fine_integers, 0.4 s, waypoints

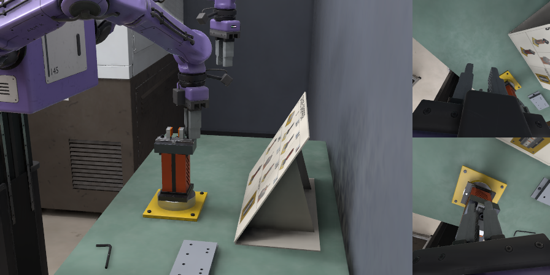R 460 20 204, 0 -1 -100, 64 -77 0, 14. L 459 338 331, 0 0 -100, 72 -69 0, 28. Base. Camera 838 -1147 593, -27 91 -31, 96 28 0
46012,1964,20377,29475,10732,-23,1359,45872,33784,33125,28863,12343,-41,2809,0,0,0

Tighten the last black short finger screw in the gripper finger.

45908,2171,20364,28309,13506,-19,0,45866,33777,33112,28873,12302,-51,2809,-39,0,0
